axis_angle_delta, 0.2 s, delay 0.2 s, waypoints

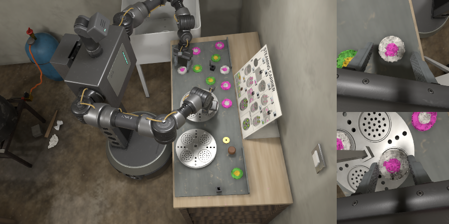R 564 25 101, -1 36 -93, 100 2 0, 56. L 342 307 55, -8 -35 -93, -97 23 0, 73. Camera 744 -729 1506, -24 43 -87, 96 26 -14

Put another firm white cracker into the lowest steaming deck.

right position: -0.1 -0.1 -2.3; rotation: 0.57 0.26 0.78 0.3; gripper: 5.1
left position: 0.0 -0.4 -2.6
